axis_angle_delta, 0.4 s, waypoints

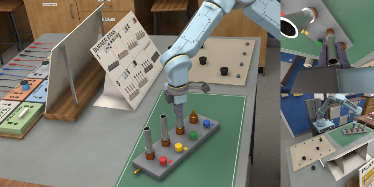R 533 276 114, 0 0 -100, 57 -82 0, 21. Base. Camera 262 1320 860, 31 -80 -52, -95 -30 -11

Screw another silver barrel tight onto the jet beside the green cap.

position: 0.1 0.1 -0.1; rotation: 0.00 0.00 -1.00 18.4; gripper: 1.2
